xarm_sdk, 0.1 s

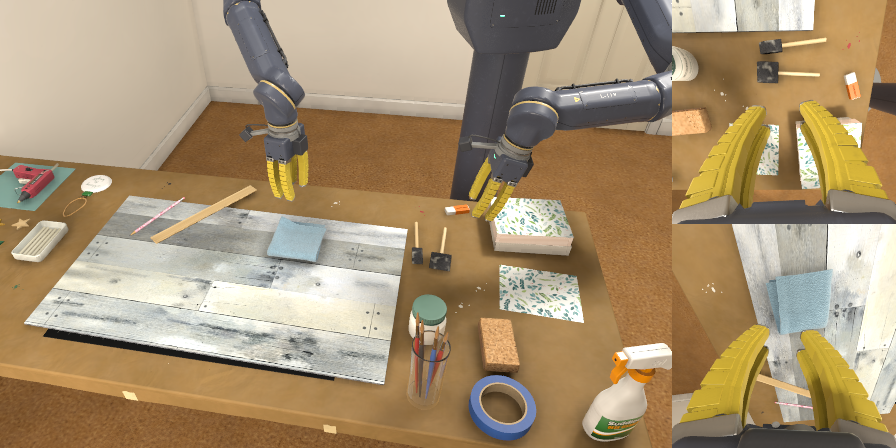R 350 -615 883, 3 4 -100, 84 -55 1, 38. L 486 -209 889, -7 -25 -97, -97 24 0, 42. Camera 1334 -637 1607, -76 10 -65, 14 99 -1
right.set_servo_cartesian([349.6, -615.3, 882.8, 179.6, -2.7, 56.7])
right.set_gripper_position(297)
left.set_servo_cartesian([486.1, -209.4, 888.8, 179.8, -15.2, -103.8])
left.set_gripper_position(320)

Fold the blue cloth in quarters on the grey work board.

right.set_servo_cartesian([358.8, -607.4, 873.8, 179.0, -5.5, 42.8])
right.set_gripper_position(281)
left.set_servo_cartesian([486.2, -209.4, 888.8, 179.8, -15.2, -103.8])
left.set_gripper_position(311)
